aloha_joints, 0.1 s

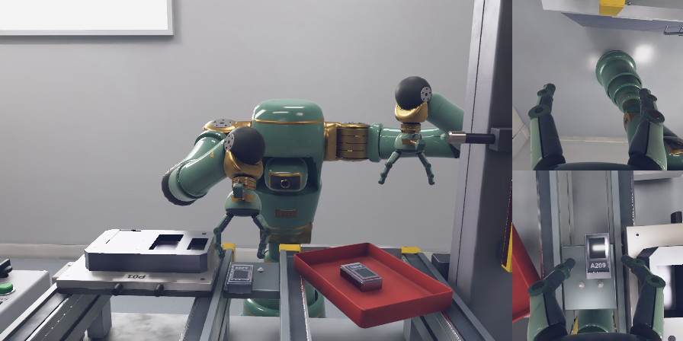R joints 81 16 -48 74 41 -96 128, 578 -78 952, 50 0 -87, 0 -100 0, 48, tips 0 -29 96, 0 29 97. L joints 101 68 -63 121 -72 115 -32, 320 236 1009, 0 0 -100, 0 -100 0, 83, tips 0 50 96, 0 -49 97. Torso joints 286. Camera 1227 -26 1215, -98 -4 -20, -5 100 0
[1.762, 1.189, -1.099, 2.118, -1.254, 2.005, -0.565, 1.00, 0.000, 0.050, 0.096, 0.000, -0.049, 0.097, 1.416, 0.274, -0.846, 1.295, 0.709, -1.681, 2.242, 0.57, 0.000, -0.029, 0.096, 0.000, 0.029, 0.097, 0.286]

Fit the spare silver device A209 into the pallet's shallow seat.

[1.762, 1.188, -1.099, 2.118, -1.254, 2.005, -0.565, 1.00, 0.000, 0.050, 0.096, 0.000, -0.049, 0.097, 1.405, 0.275, -0.848, 1.296, 0.704, -1.672, 2.242, 0.58, 0.000, -0.030, 0.096, 0.000, 0.030, 0.096, 0.286]
